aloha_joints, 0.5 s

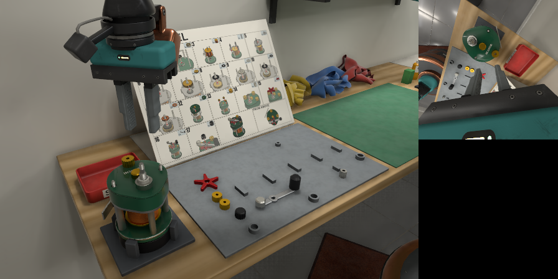R joints -20 20 69 0 91 109, 811 274 191, 0 0 -100, 100 1 0, 30. Camera 579 667 409, 26 -83 -49, -96 -29 -2
[-0.351, 0.351, 1.196, 0.000, 1.589, 1.909, 0.27]

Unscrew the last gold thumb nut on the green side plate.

[-0.362, 0.405, 1.137, -0.003, 1.598, 2.880, 0.27]
